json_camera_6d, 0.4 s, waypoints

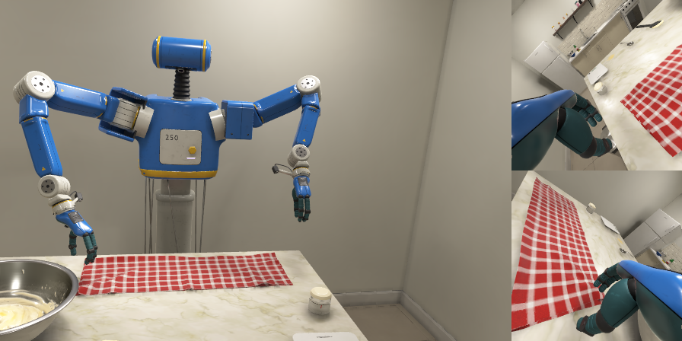R -526 256 1309, -8 97 23, 84 19 -51, 62, tips 15 8 125, 21 85 125, 4 85 126. L 153 160 1523, -7 98 18, -23 -19 95, 35, tips 15 -22 124, 21 -72 125, 4 -72 125. Base. Camera 672, 8 -97 -23
{"right": {"position": [-0.526, 0.256, 1.309], "rotation": [0.535, -0.157, 0.830, 0.842, 0.189, -0.506], "gripper": 0.062, "thumb": [0.015, 0.008, 0.125], "index": [0.021, 0.085, 0.125], "middle": [0.004, 0.085, 0.126]}, "left": {"position": [0.153, 0.160, 1.523], "rotation": [-0.972, -0.021, -0.235, -0.227, -0.195, 0.954], "gripper": 0.035, "thumb": [0.015, -0.022, 0.124], "index": [0.021, -0.072, 0.125], "middle": [0.004, -0.072, 0.125]}, "base": [0.000, 0.000, 0.000]}

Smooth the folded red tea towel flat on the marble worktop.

{"right": {"position": [-0.561, 0.198, 1.302], "rotation": [0.572, -0.154, 0.805, 0.817, 0.197, -0.543], "gripper": 0.062, "thumb": [0.015, 0.008, 0.125], "index": [0.021, 0.086, 0.126], "middle": [0.004, 0.085, 0.126]}, "left": {"position": [0.152, 0.160, 1.523], "rotation": [-0.972, -0.022, -0.235, -0.226, -0.195, 0.954], "gripper": 0.036, "thumb": [0.015, -0.022, 0.124], "index": [0.021, -0.072, 0.125], "middle": [0.004, -0.073, 0.125]}, "base": [0.000, 0.000, 0.000]}
